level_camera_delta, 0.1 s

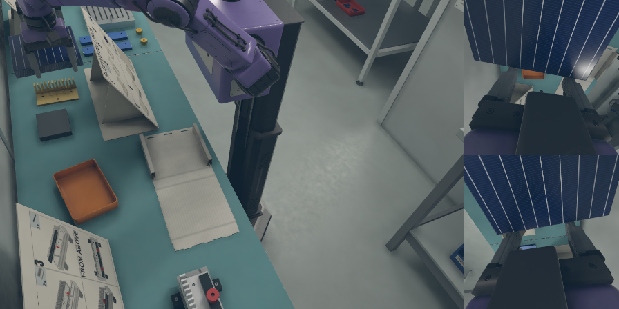R -480 625 984, 0 100 3, -91 1 -42, 79. L -399 625 807, 2 100 -3, 91 -1 42, 79. Base. Camera 1820, 7 75 66, 100 -10 0

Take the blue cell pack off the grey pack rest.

R507495490497500500500 L499496511503500501501 B492500504
